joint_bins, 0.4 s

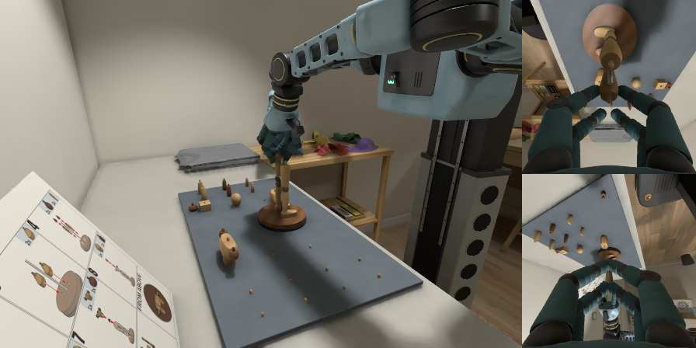R joints 62 99 -71 124 -54 57 25, 381 -263 1005, 16 65 -74, -97 24 0, 0, tips 19 -5 129, 19 5 130, -19 5 130, -19 -5 130. L joints 99 28 -106 101 -81 57 80, 459 -9 965, 6 -34 -94, 99 17 0, 20, tips 19 18 131, 19 -18 131, -19 -11 129, -19 10 129. Torso joints 719. Base. Camera 634 685 1165, -18 -93 -34, -98 19 -2

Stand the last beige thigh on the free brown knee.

128 128 128 128 128 128 128 0 128 128 128 128 128 128 128 128 128 128 128 128 125 127 126 127 125 125 128 11 128 128 128 128 128 128 128 128 128 128 128 128 128 128 128 128
